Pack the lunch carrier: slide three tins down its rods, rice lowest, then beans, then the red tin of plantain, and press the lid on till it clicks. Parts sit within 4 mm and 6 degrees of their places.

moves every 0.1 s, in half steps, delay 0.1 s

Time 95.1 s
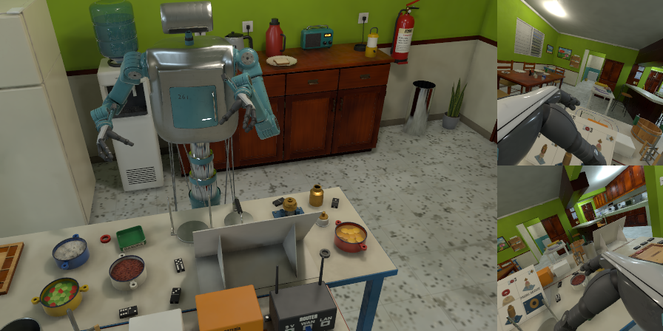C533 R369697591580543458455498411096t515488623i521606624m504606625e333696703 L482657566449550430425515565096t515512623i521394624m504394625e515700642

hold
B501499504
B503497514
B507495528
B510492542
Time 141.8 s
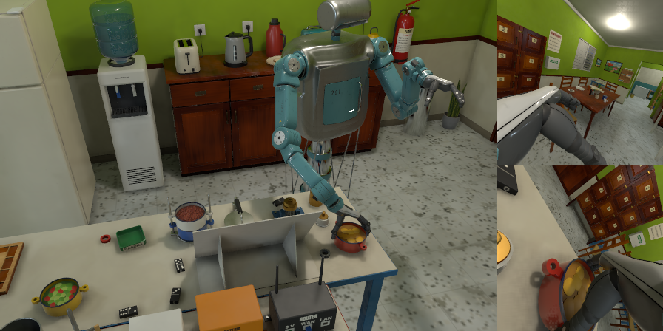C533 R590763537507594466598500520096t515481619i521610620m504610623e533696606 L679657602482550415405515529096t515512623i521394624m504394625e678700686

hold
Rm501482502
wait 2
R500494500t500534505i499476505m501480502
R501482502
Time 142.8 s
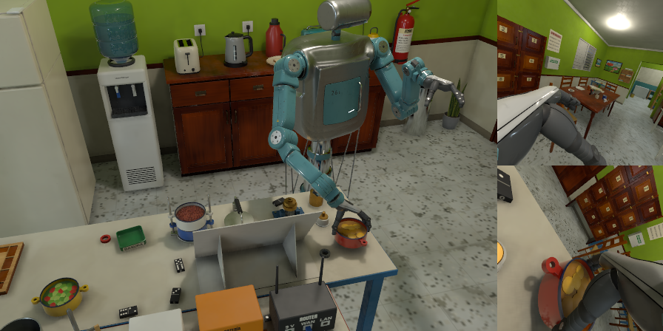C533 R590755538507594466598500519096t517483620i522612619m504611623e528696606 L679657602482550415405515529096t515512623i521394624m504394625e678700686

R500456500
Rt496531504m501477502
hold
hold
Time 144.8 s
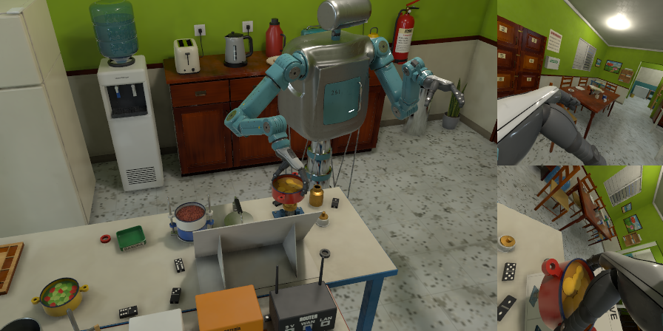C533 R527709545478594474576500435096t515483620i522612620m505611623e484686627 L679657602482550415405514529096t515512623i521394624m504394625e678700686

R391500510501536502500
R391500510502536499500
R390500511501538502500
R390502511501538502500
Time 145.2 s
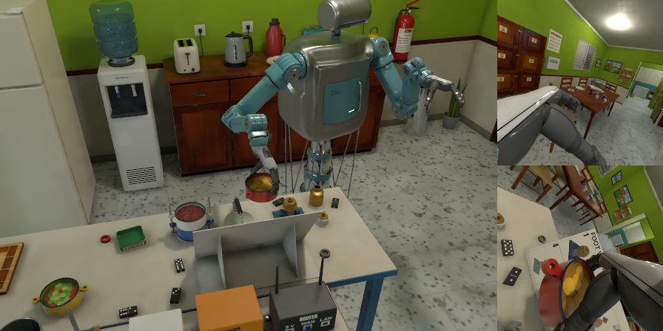C533 R504709547473594482556500417096t515483620i522611620m505611624e481687637 L679657602482550415405514529096t515512623i521394624m504394625e678700686

R390500511501536502500
R390500511501536502500t498526504m501473502
R391500510501536502500
R392500512501536502500
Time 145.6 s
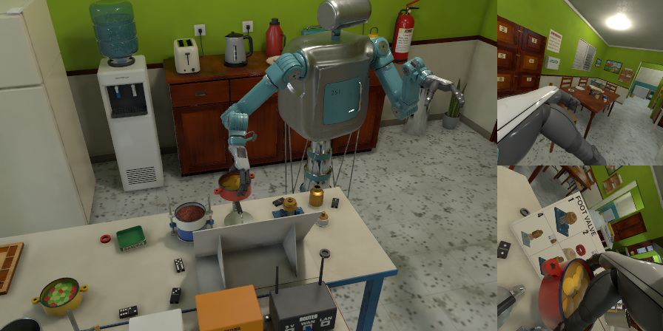C533 R480709550468594490532501405096t515483620i522611620m505611624e480688643 L679657602482550415405515529096t515512623i521394624m504394625e678700686

R392498512501536502500
R391498510500536500500
R393500509500536500500
R400500509501534502500
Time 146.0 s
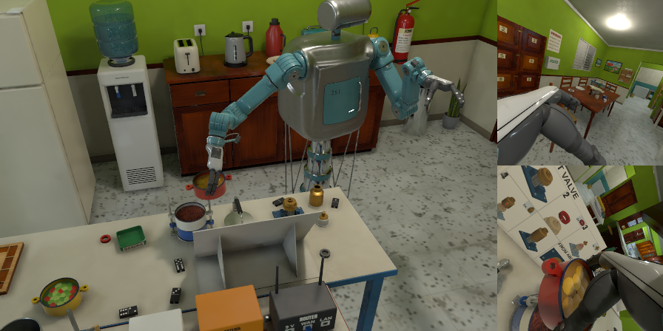C533 R456709553468595500505501400096t516483620i522611620m505611624e479687643 L679657602482550415405515529096t515512623i521394624m504394625e678700686

R418500508499526503500
R440500506499520503500
R462500502501512502500
R479498501501508502500t498527504i497471506
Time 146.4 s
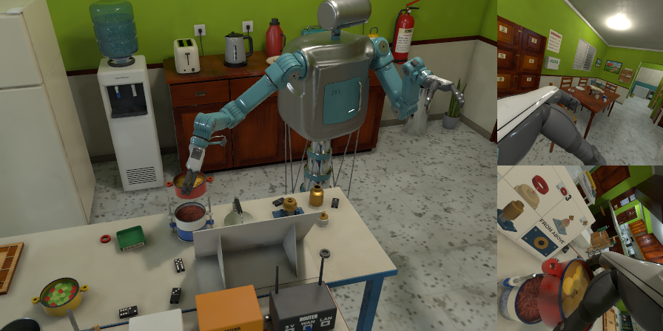C533 R440710554468594506487502401096t516483620i522611620m505611624e477684641 L679657602482550415405515529096t515512623i521394624m504394625e678700686

R491498501
hold
hold
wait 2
R500522500499500503500
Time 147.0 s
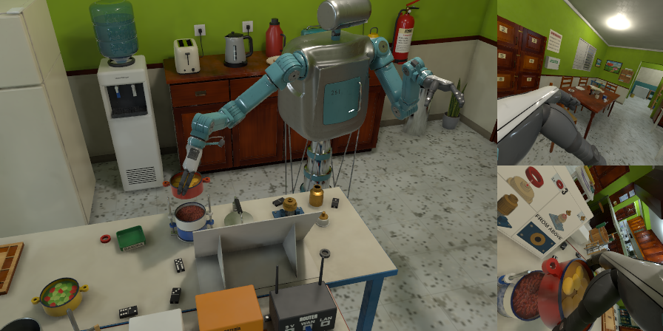C533 R438710555467594507484502401096t517483620i522611620m504610624e477684640 L679657602482550415405515529096t515512623i521394624m504394625e678700686

R502548499
R502560499499502503500
R502552499
R503542501498500501500
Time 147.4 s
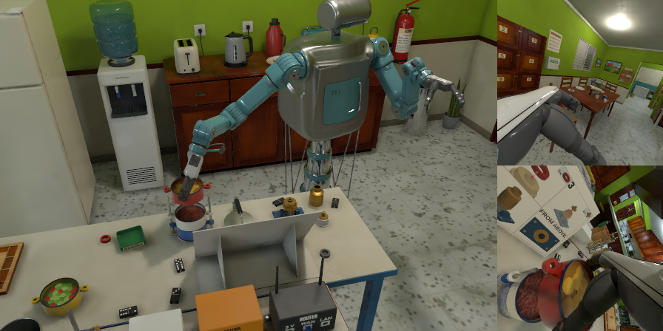C533 R438719554466594507484501401096t517483620i521611620m504610624e479686641 L679657602482550415405515529096t515512623i521394624m504394625e678700686

R500530500
R500526500
R500528500
R500534500
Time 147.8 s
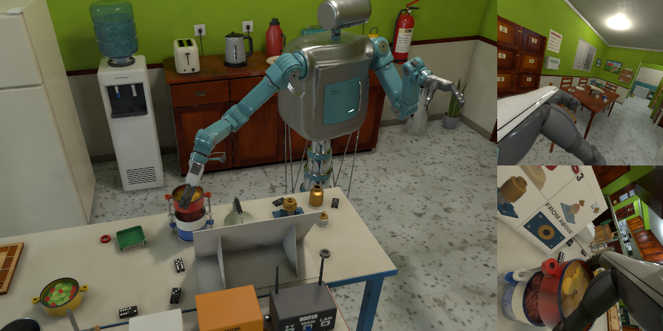C533 R438727554465593506484501401096t517483620i522611620m504610624e481689642 L679657602482550415405515529096t515512623i521394624m504394625e678700686

R500538500t496527504i498471506
R501536502
R501528502
R500512500
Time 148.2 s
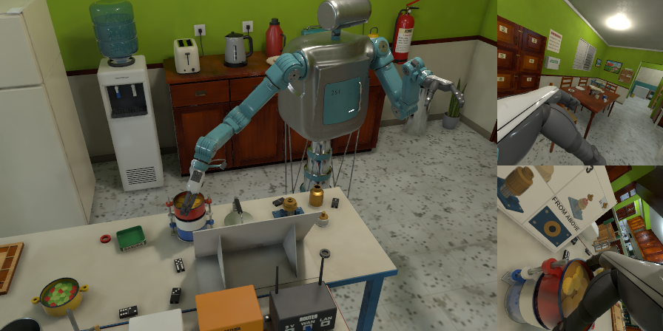C533 R438735554465594507484501401096t517482620i522611620m504610624e483691642 L679657602482550415405515529096t515512623i521394624m504394625e678700686

R500502500
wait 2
R500500500t501513503i499485504m501487502
Rt499500500i500500501m500500501
Rt500499499i500501499m500501499
Rt499498499i500500499m500501499
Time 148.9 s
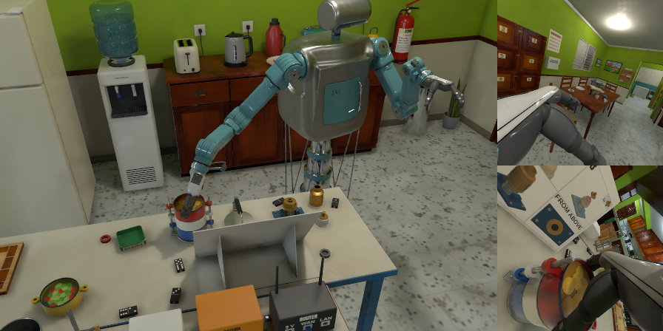C533 R438737554465593507484501401096t517481620i522614619m504612624e483691641 L679657602482550415405515529096t515512623i521394624m504394625e678700686

Rt500498499i500500499m500501498
Rt500498498i500502498m500502498
Rt499493495i499510493m500510492
Rt499488491i499514490m500515488
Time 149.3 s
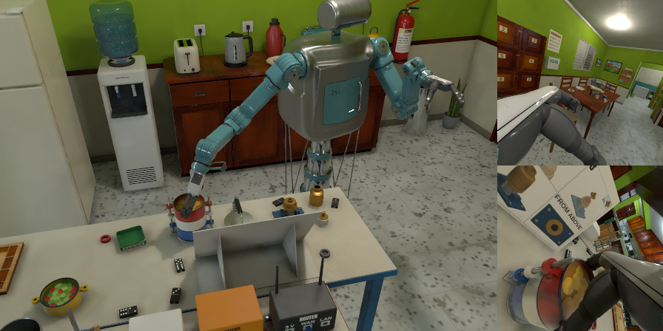C533 R438737554465593506484501401096t517478618i522615617m504614621e483691642 L679657602482550415405515529096t515512623i521394624m504394625e678700686

Rt497490492i499512492m500512491
Rt499495495i500506496m500505495
Ri500500501
hold
hold
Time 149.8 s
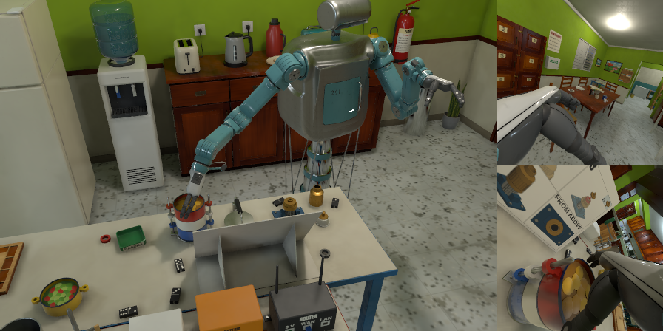C533 R438737554465593506484501401096t515467609i521628608m504627611e483691642 L679657602482550415405515529096t515512623i521394624m504394625e678700686

hold
R500476500t500506504i500493505m500495504
R502448499500502500500t500510508i500488509m500490509
R510424496496508500500t500511508i500487509m500489509
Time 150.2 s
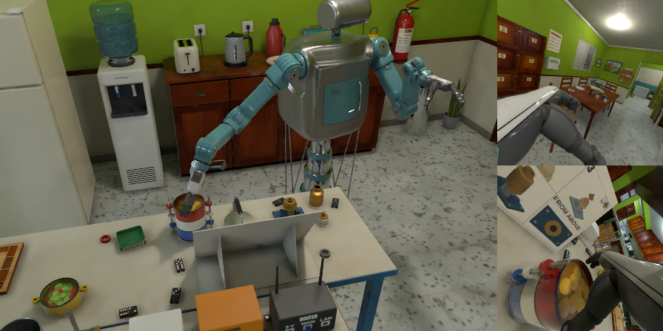C533 R438733554465593506484501401096t515470611i521623613m504624613e483691642 L679657602482550415405515529096t515512623i521394624m504394625e678700686

R521418496493516500500i500487508m500488508
R534436494490524499500t500505503i500487507m500487507
R546462491487530498500t500503502i500488506m500488505
R556486492485534498500t500504502i500488503m500488503
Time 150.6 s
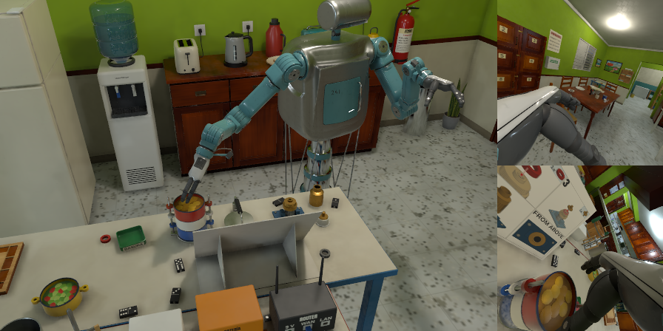C533 R443718553466594505470494405096t515480619i521607624m504609624e483691641 L679657602482550415405515529096t515512623i521394624m504394625e678700686

R560498494486534499500t500506503i500490501m500489500
R562508497486532499500t500509504i500492499m500488500
R564510501486532499500t500511504i500495499m500488500
R565512507487532498500t500512502i500492499m500488500
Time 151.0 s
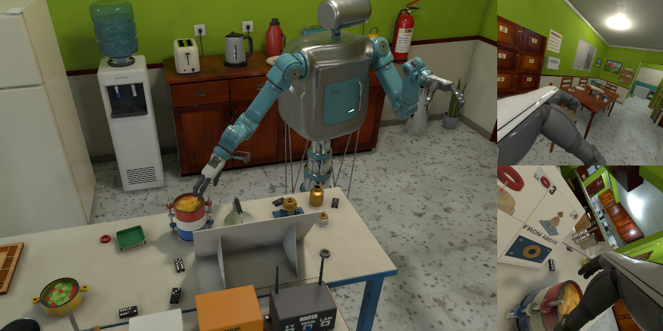C533 R456718552468595502448485416091t515487623i521593626m504594625e491698640 L679657602482550415405515529096t515512623i521394624m504394625e678700686

R564512513487532498500t500509501i500489500m500488500
R561512519486532499500t500510500i500489500m500488500
R560512525485532498500t500511500i500490500m500495500
R555516529485532498500t500511500i500495500m500495500
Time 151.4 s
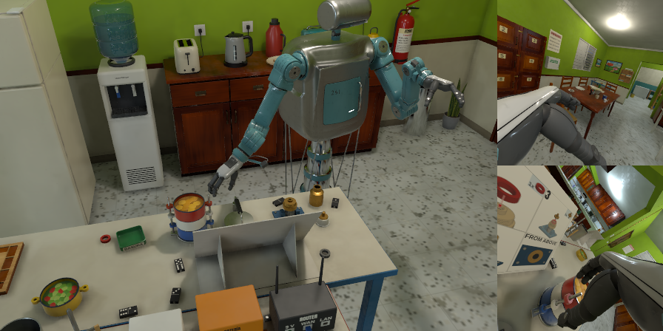C533 R470721555469595500429477433063t515501625i521581626m504578625e503705640 L679657602482550415405515529096t515512623i521394624m504394625e678700686

R552518531486532499500t500511500i500496500
R550522535487532498500t500511500m500498500
R548524536487532498500t500503500i500495500m500498500e546518519
R541530536487532498500t501515498i500488498m500494499e525510522
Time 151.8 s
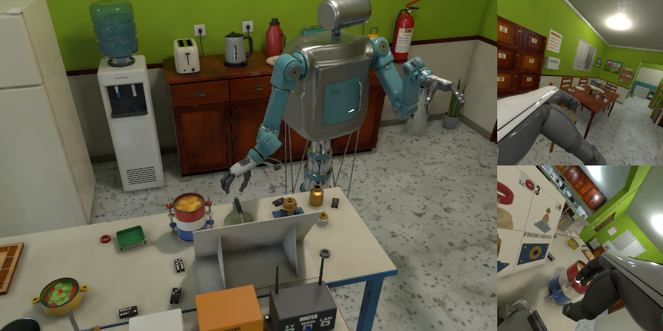C533 R481725562470595496415472455046t515515625i521575626m504575625e516711644 L679657602482550415405515529096t515512623i521394624m504394625e678700686

R533534534487530498500t500503500i500501500m500501500e519508524
R524530528490524499500m500502500e520506518
R517524520493516500500
R510516513497510499500
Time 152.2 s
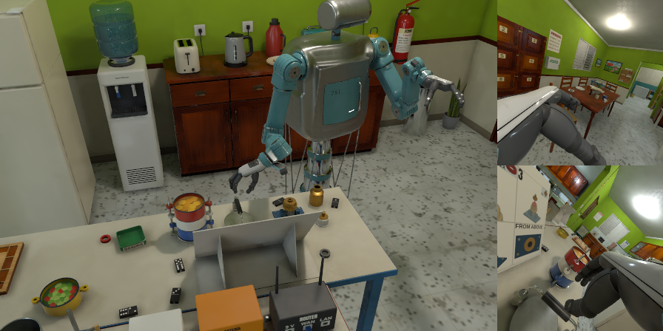C533 R488731569470595493408469475040t515519625i521574626m504575625e521713648 L679657602482550415405515529096t515512623i521394624m504394625e678700686

R507510507498506501500
R504504502500504500500
hold
hold
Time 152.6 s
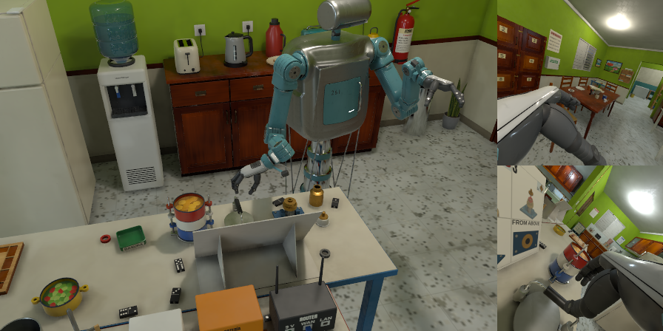C533 R489733570470595494407469480042t515519625i521575626m504575625e524714650 L679657602482550415405515529096t515512623i521394624m504394625e678700686

hold
hold
R495518499
R487538498499498498500e481498511
R485548498e466494514
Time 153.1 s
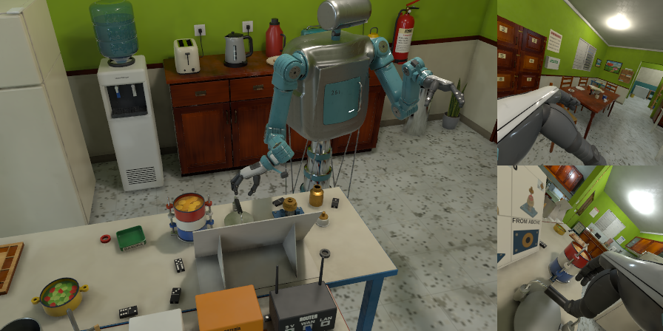C533 R489736570470595494407469480042t515519625i521575626m504575625e524714650 L679657602482550415405514529096t515512623i521394624m504394625e678700686

R485550498e462492507
R486546497e464492503
R489538497e478494502
R489530497
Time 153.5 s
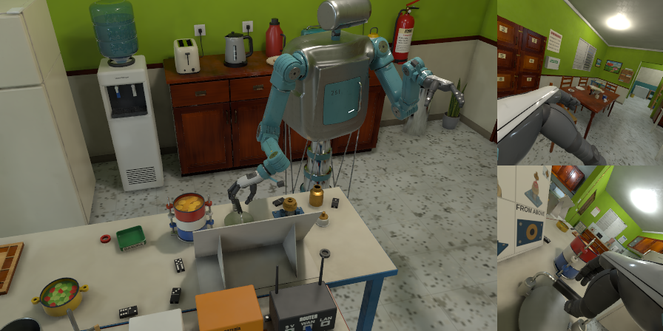C533 R485746569470595493407469479042t515519625i521575626m504575625e516712651 L679657602482550415405515529096t515512623i521394624m504394625e678700686

R492522498
R497512499
R500504500
hold
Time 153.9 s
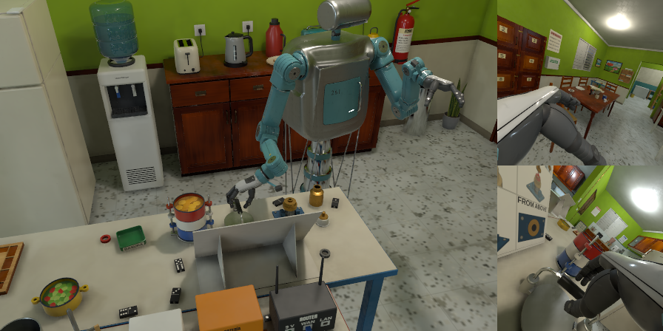C533 R484750569470595493407470479042t515519625i521575626m504575625e515712651 L679657602482550415405515529096t515512623i521394624m504394625e678700686

hold
Rt500506500i500494500m500495500
hold
Rt500506500i500494500m500495500
Rt500505500i500494500m500495500
Rt500505500i500494500m500495500
